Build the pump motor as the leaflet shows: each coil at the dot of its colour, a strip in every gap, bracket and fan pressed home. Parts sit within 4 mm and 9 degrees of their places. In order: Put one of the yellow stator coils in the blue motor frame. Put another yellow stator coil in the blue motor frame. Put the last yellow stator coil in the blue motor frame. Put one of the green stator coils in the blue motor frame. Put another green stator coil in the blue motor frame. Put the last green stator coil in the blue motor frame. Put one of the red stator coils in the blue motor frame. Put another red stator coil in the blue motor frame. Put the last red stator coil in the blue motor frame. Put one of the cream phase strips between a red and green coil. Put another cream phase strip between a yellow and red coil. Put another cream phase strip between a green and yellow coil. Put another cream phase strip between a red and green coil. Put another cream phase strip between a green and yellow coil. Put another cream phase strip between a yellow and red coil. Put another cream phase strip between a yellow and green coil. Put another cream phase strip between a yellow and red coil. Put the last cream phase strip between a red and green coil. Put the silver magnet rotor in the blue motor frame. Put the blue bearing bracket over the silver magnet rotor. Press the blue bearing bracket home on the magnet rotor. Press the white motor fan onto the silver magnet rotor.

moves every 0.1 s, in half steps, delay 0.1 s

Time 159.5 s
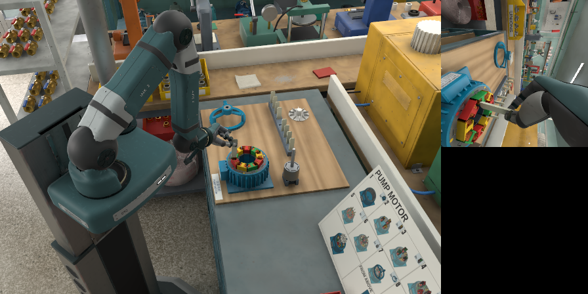C542 R504735509578562509496491600000t515538624i517552625m506545562e468614477

R500498500502500500500
R500498500504502500500
R500504500
R500510500
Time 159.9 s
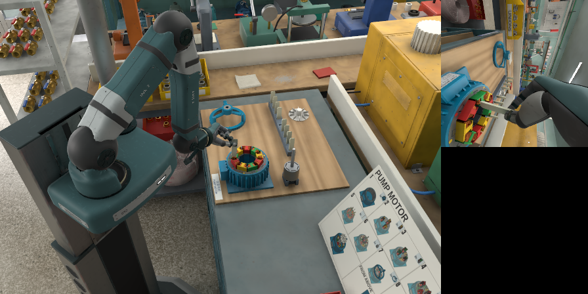C542 R505735509578562509497490599000t516538624i517552625m506545562e469614477

R500516500
R498520500
R498516498500500500500
hold
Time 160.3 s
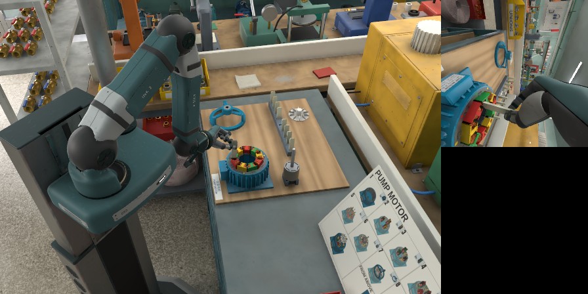C542 R504738509578561509497489599000t516538624i517552625m506545562e470617479

hold
hold
R500496500
R500490500
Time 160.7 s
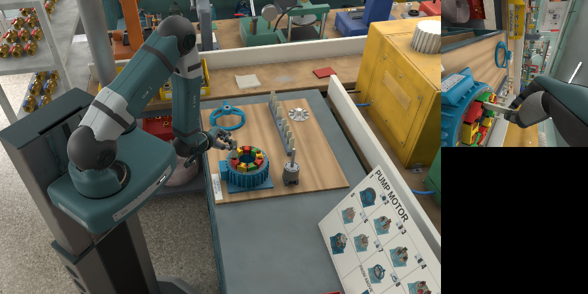C542 R504738509578561509497489599000t517538624i517552625m506545562e470618479

R500490500
hold
hold
Rt500509497
hold
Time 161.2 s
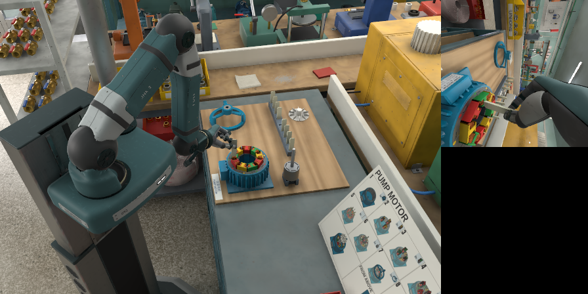C542 R504737509578561509497489599000t517538624i517552625m506545562e470616478

R496500500492494495500
R492500499485490491500
R494502498489492493500
R498504500
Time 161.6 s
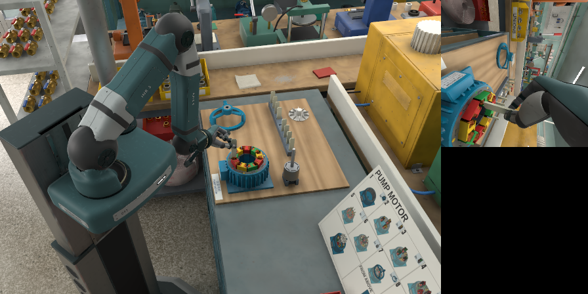C542 R504737509580559509493495600000t517538624i517552625m506545562e469616478

R500506500
R500510500
R500516498
R500518500
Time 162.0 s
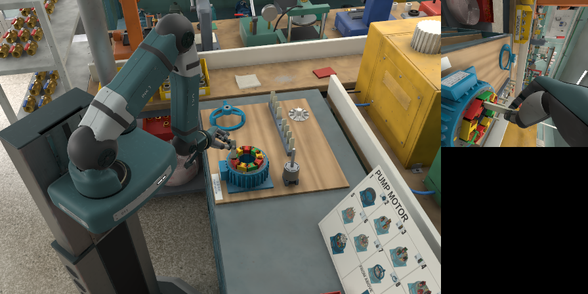C542 R504738509581558509491497600000t517538624i517552625m506545562e469617479

R500514500
hold
hold
R500494498
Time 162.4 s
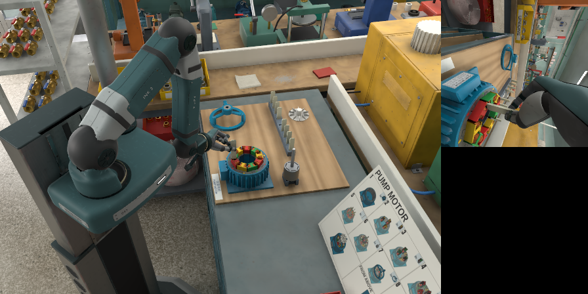C542 R504740509581558509491496600000t515538624i517552625m506545562e470619480

R500490500
R500490500
hold
hold
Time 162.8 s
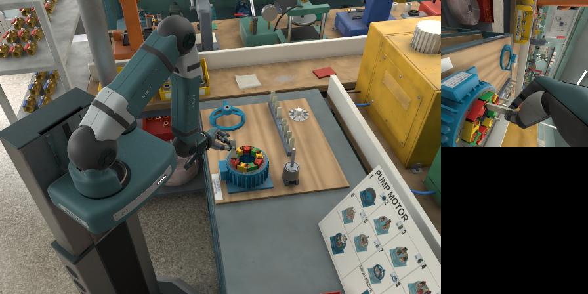C542 R503739509581558509491496600000t516538624i517552625m506545562e470618479

hold
R502498502506502502500
R504496504510506503500
R502498502
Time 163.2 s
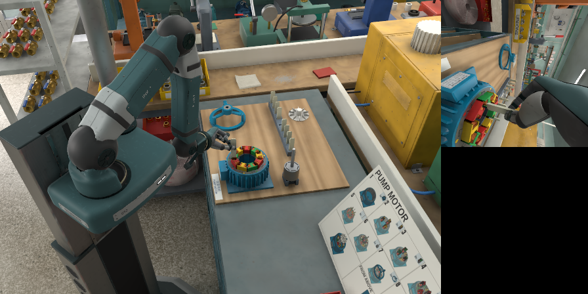C542 R504739509580559510493494600000t516538624i517552625m506545562e470618479

R500504500
R500508500500500500500
R500510500
R500514498
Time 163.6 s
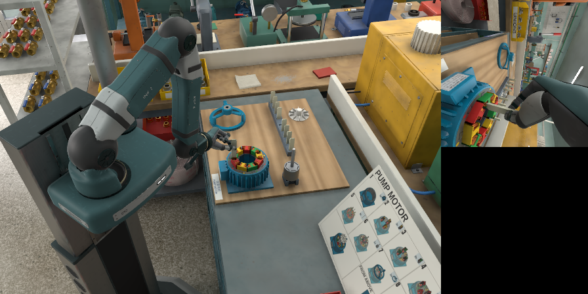C542 R504740509580559510494492599000t516538624i517552625m506545562e470619480

R500518498
R498516498t503509497i501491497
hold
hold
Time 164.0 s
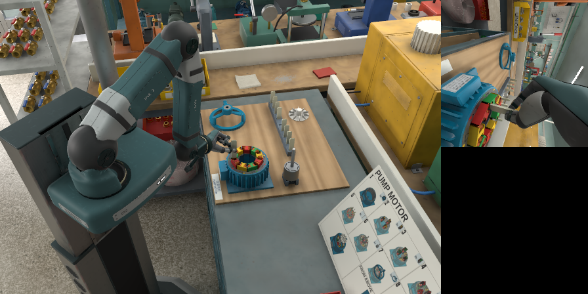C542 R504742509580559510494492599000t515538624i517552625m506545562e471622481

hold
R500494500
R500488500
R500490500
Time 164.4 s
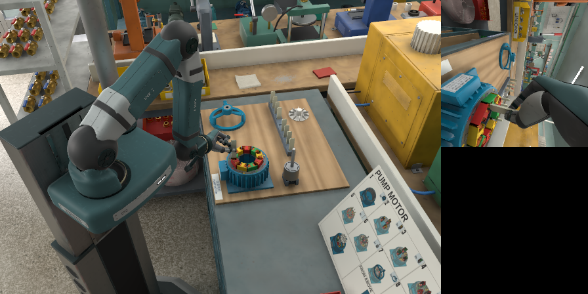C542 R504742509580559510494492599000t516538624i517552625m506545562e471622481

hold
hold
hold
R498498498
hold
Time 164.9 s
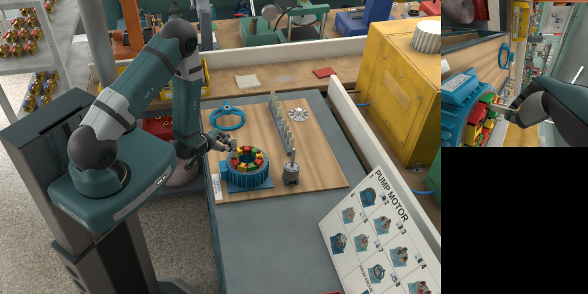C542 R504741509580559510494492599000t516538624i517552625m506545562e471621480

R498504498500500498500
R500512498
R500518500
R500518500500500500500
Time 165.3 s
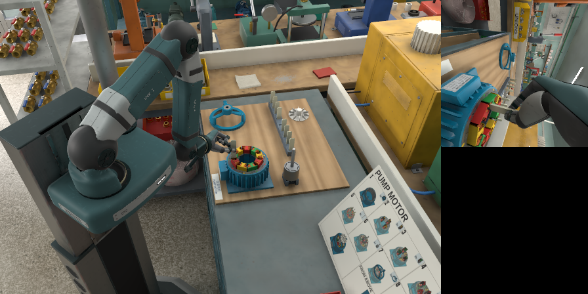C542 R504742509580559510493492599000t516538624i517552625m506545562e471622481

R498512500
hold
hold
R500500500
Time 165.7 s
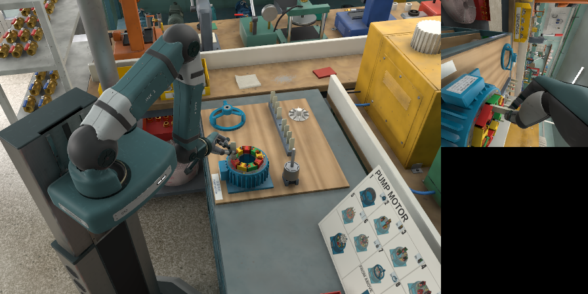C542 R503744509580559510493492599000t516538624i517552625m506545562e472625482

R500504500
R500518500
R500532500
R500534500
R500528500
